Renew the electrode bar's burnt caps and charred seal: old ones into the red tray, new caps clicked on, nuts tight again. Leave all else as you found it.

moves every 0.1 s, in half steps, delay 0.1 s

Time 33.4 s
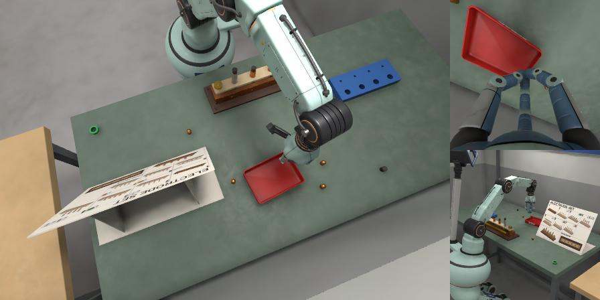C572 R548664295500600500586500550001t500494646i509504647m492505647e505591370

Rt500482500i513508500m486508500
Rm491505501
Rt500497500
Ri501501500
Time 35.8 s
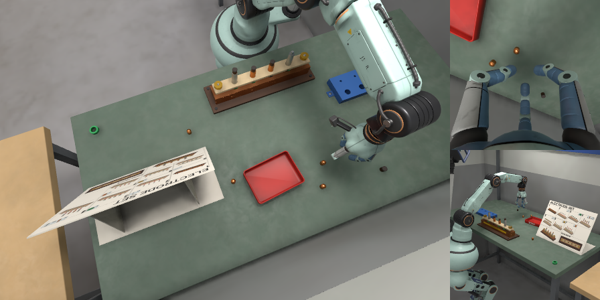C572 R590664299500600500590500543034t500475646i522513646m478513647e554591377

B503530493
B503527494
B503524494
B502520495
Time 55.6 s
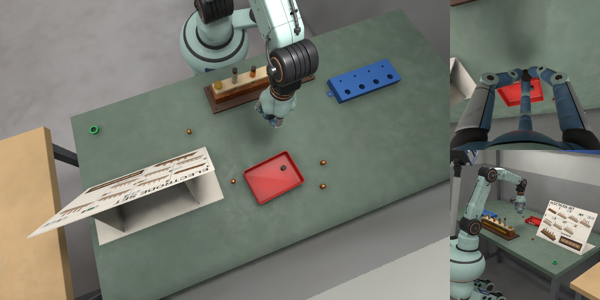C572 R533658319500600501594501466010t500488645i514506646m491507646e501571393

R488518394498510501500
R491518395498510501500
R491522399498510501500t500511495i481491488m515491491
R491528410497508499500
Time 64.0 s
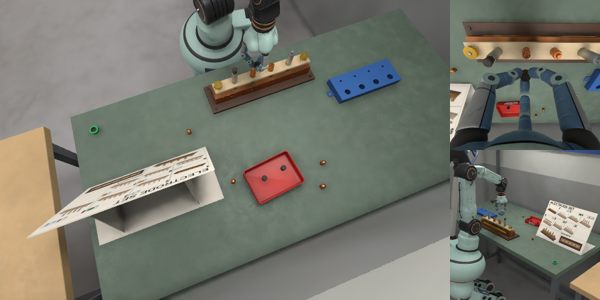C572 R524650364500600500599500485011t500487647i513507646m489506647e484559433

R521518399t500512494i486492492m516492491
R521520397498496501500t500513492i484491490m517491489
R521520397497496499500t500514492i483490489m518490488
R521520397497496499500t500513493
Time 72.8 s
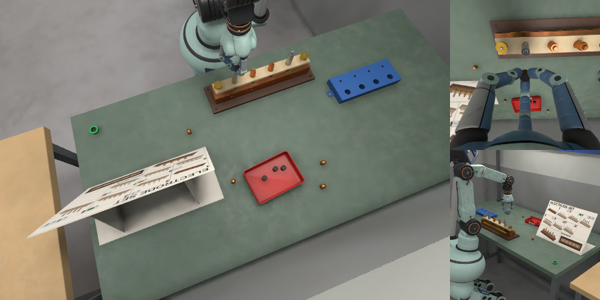C572 R509645356500600500598500478010t500487646i511506646m489506646e486558437

R523522403500516500500m512492493
R523524398500516500500t500512494i486492491m514491491
R523524398498518501500t500513493i484491490m516490490
R524524400497518499500t500514493m516490489
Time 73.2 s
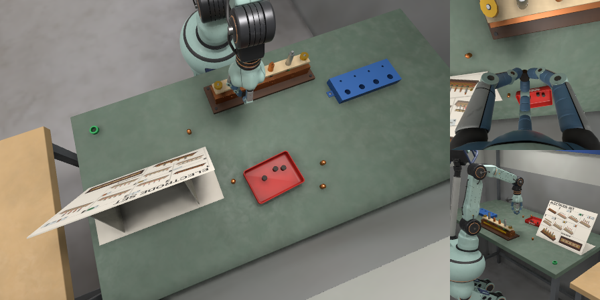C572 R514650335499600501594501466010t500487646i511507646m489506646e492562415

R524524400497516499500
R525524397497516499500
R526524399497516499500
R525524402498516501500
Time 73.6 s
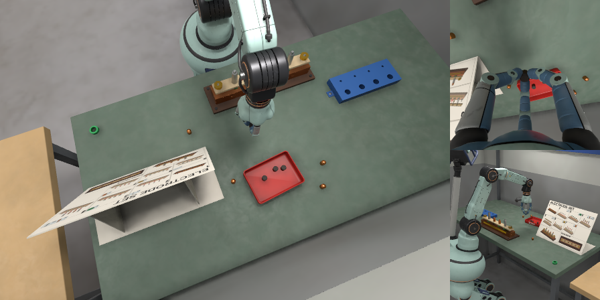C572 R519655315500600501590500456010t500487646i511507646m489506646e496568399

R524524400498518501500
R525524397497518499500
R524526400497516499500
R525528406497516499500
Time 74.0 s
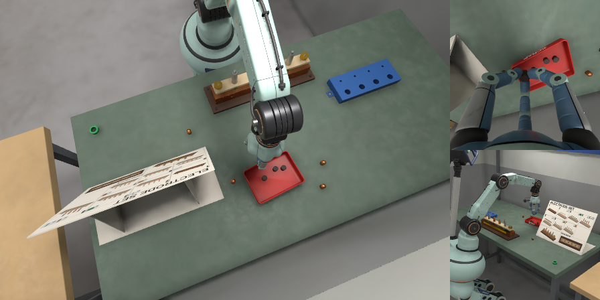C572 R526661291500600501582501443010t500486646i510507646m489506646e503586374

R522532412497516499500
R516544436497510499500
R507554466i485489491
R503550486498502501500
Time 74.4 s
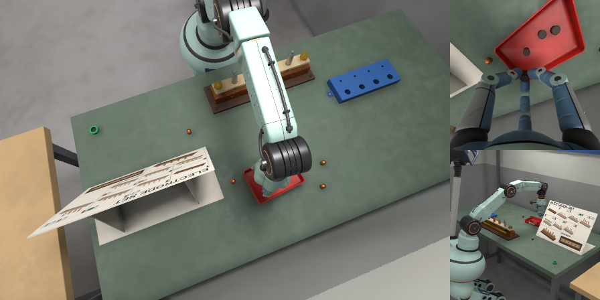C572 R529670277500600500578500437010t500486647i510507646m489506646e506603361

R501536497
R502518499
hold
R500500500499500498500
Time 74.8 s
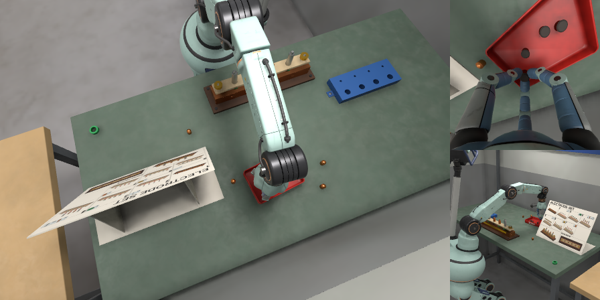C572 R529675277499600500577500436010t500486647i511507646m489506646e507604360

hold
hold
R499512503
R499526503
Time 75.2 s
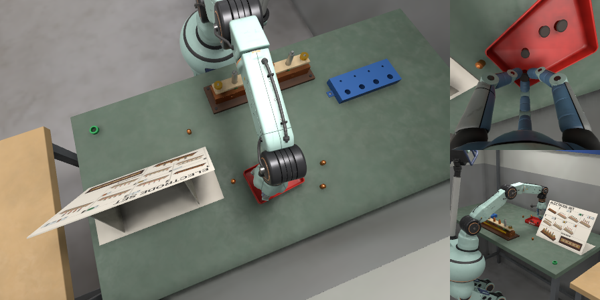C572 R529676277500600500577500436010t500486647i511507646m489506646e506603360

R499532503
R499534503
R498530501
R500524500t500511495i488492493m512492493
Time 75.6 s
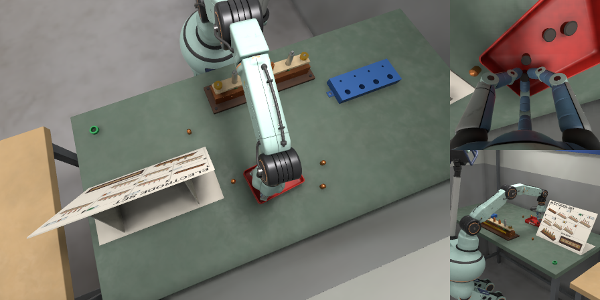C572 R529683277500600500577500436010t500486647i511507646m489506646e506604360

R500516500t500504498i496497498m504497498
Rt500499500i501501500m499501500
Rt500497500i503502500m498502500
Rt500495500i504502500m496502500
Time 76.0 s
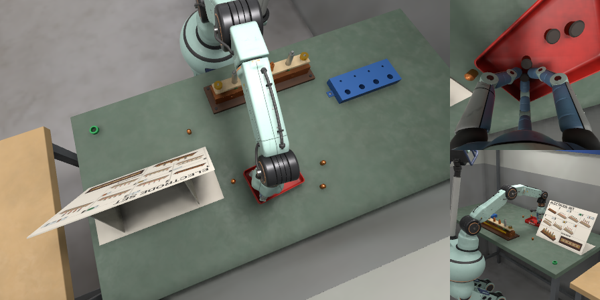C572 R529685277500600500577500436014t500484647i513508647m487508646e506605360

Rt500494500i506503500m494503500
Rm495502500
Rt500498500m497502500
hold
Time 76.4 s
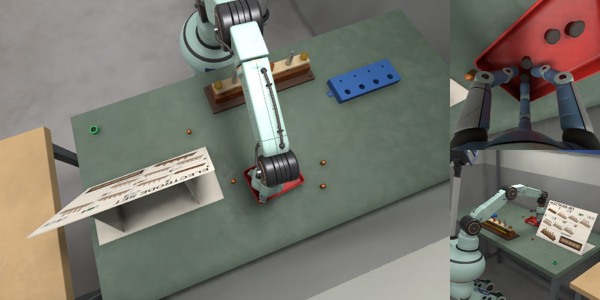C572 R529685277500600500577500436026t500479647i518511647m482510646e506605360

hold
R500482500
R499462503500502500500t500494499i505503500m495503500
R496446515500516500500
R488442532501534502500t500496500i504502500
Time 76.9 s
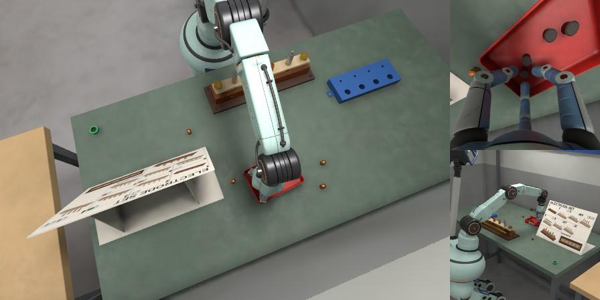C572 R529680278500600500576500435032t500476646i521512647m479512646e506601362

R478450553501562502500
R470464570499584503500
R465470581500596504500
R464472583502600504500
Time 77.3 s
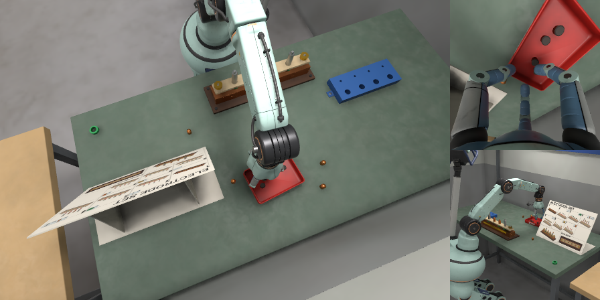C572 R523670290498600499534499406038t500473647i523513647m477513646e502585375

R465472585503604501500
R464474583503600501500
R464474583503600503500
R465472585505600502500
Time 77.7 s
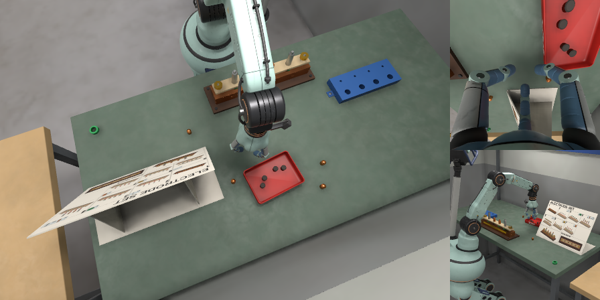C572 R515664309497600501459500409038t500473647i523513647m477514646e497572391

R465472585505602502500
R463472584505604502500
R463474584506600499500
R464474583506600499500
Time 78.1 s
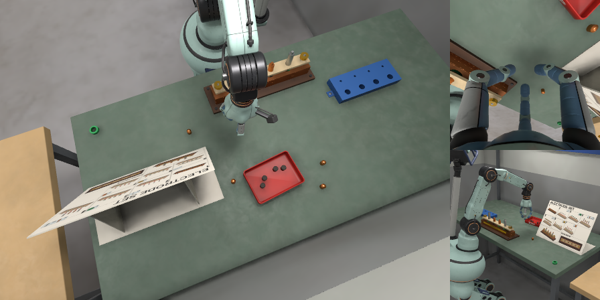C572 R507658328499600505407501464038t500473647i523513647m477514646e493564407

R464472583504600500500
R463472584504602500500
R464474583505600498500
R466478578505594498500
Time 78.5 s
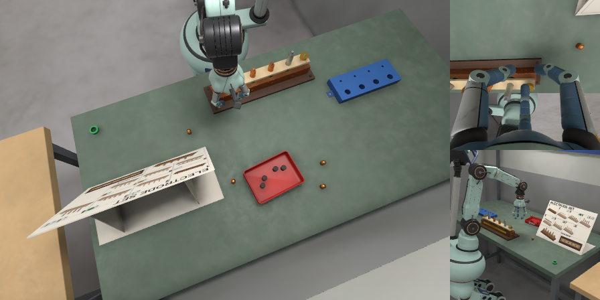C572 R498652346505600506408502540038t500473647i523513647m477514646e490559427

R471486567504588498500
R476500556504578498500
R483524536502544499500
R492542517503514501500
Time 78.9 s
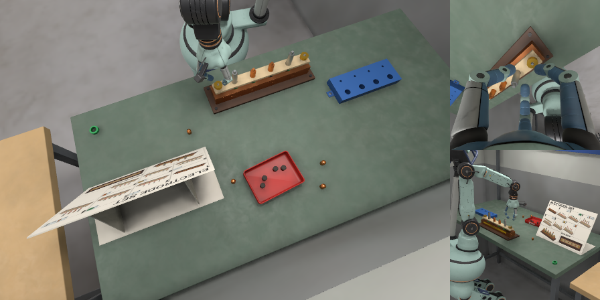C572 R493651360510599503448503585038t500473647i523513647m477514646e492559440

R498544505
R498536501
R498520501
hold
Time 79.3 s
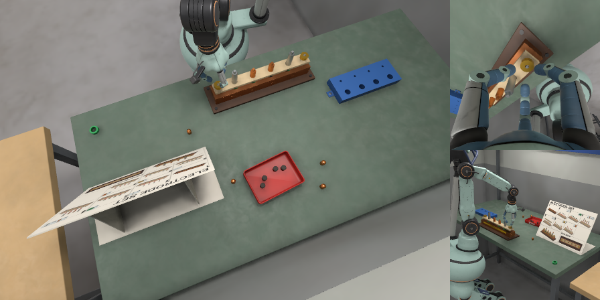C572 R492659361510599504450501587038t500473647i523513647m477514646e492559437

hold
hold
R500516500
R500532500
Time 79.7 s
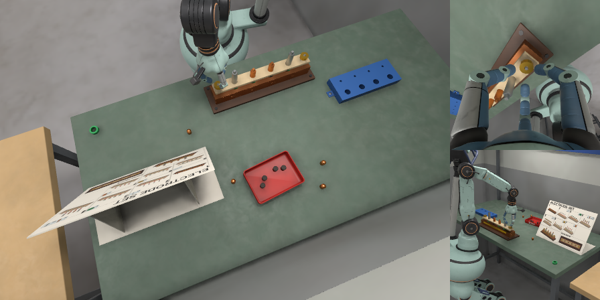C572 R492661362510599504450501586038t500473647i523513647m477514646e492559436

R500536500
R498532501
R498518501
hold
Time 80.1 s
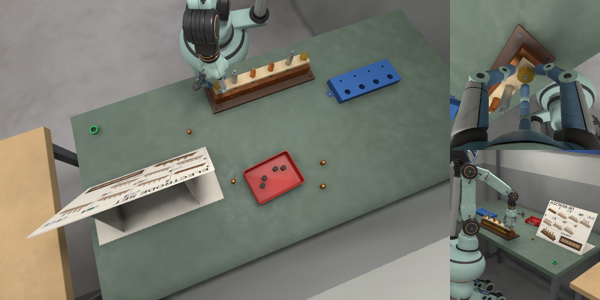C572 R491668362510599504450501586038t500473647i523513647m477514646e492559433

hold
Rt500505500i496497500m504498500
hold
Rt500505500i496498500m504498500
Rt500505500i495498500m504498500
